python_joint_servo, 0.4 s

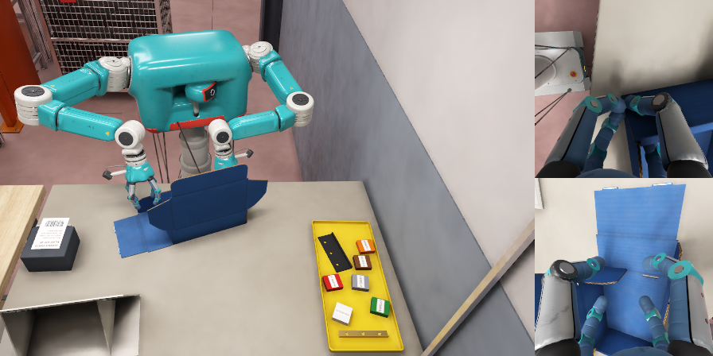R joints 86 68 -79 114 80 -73 -72, 494 -249 121, 34 2 -94, -71 66 -24, 60, tips 0 -37 123, 37 0 123, 0 36 124, -36 0 123. L joints 82 26 -77 101 -107 92 133, 416 42 33, 17 10 -98, 72 66 19, 3, tips 0 10 121, 5 0 119, 0 -6 119, -14 0 120. Torso joints 430. Base. Camera 1393 -240 1061, -66 29 -70, 34 94 7
right.servo_j([1.508, 1.190, -1.384, 1.985, 1.389, -1.269, -1.254])
right.gripper.move(0.060)
right.move_thumb(0.000, -0.037, 0.123)
right.move_index(0.037, 0.000, 0.123)
right.move_middle(0.000, 0.036, 0.124)
right.move_ring(-0.036, 0.000, 0.123)
left.servo_j([1.433, 0.459, -1.341, 1.770, -1.866, 1.603, 2.326])
left.gripper.move(0.003)
left.move_thumb(0.000, 0.010, 0.121)
left.move_index(0.005, 0.000, 0.119)
left.move_middle(0.000, -0.006, 0.119)
left.move_ring(-0.014, 0.000, 0.120)
torso.move(0.430)
base.move(0.000, 0.000, 0.000)

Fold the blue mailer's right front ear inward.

right.move_index(0.036, 0.000, 0.123)
right.move_middle(0.000, 0.037, 0.124)
left.servo_j([1.437, 0.455, -1.341, 1.758, -1.854, 1.612, 2.320])
left.gripper.move(0.007)
left.move_thumb(0.000, 0.012, 0.121)
left.move_index(0.007, 0.000, 0.119)
left.move_middle(0.000, -0.008, 0.119)
left.move_ring(-0.017, 0.000, 0.121)
